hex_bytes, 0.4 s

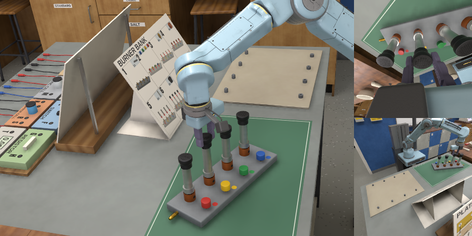R -16 691 1016, 0 100 0, 67 0 74, 34. Base. Camera 860, -6 52 85, 99 11 0

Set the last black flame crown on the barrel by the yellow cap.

7FF801859800800800A9D800800800
